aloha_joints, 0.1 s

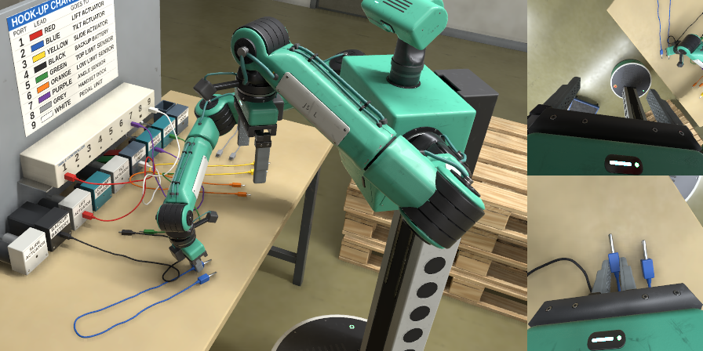R joints 67 16 -96 78 83 -89 -141, 530 -53 817, -30 -15 -94, -43 90 0, 15. L joints 131 52 -94 95 119 -115 49, 505 320 1403, 0 0 -100, 0 -100 0, 110. Torso joints 718. Base. Camera 753 1182 1968, -25 -79 -56, -96 25 8
[2.282, 0.914, -1.635, 1.661, 2.077, -2.013, 0.849, 1.00, 1.172, 0.276, -1.677, 1.363, 1.442, -1.553, -2.461, 0.14, 0.718, 0.000, 0.000, 0.000]

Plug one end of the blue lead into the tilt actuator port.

[2.282, 0.914, -1.635, 1.661, 2.077, -2.013, 0.849, 1.00, 1.173, 0.279, -1.676, 1.368, 1.443, -1.554, -2.459, 0.00, 0.718, 0.000, 0.000, 0.000]
